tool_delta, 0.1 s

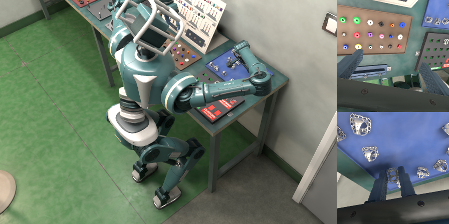R 342 1293 1267, 33 93 14, -41 1 91, 22. L -48 1146 1500, 20 94 -27, 50 -33 -80, 110. Base. Camera 1343, -5 78 62, 100 7 0

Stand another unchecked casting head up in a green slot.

R526515464503525493495 L500500500 B500500500
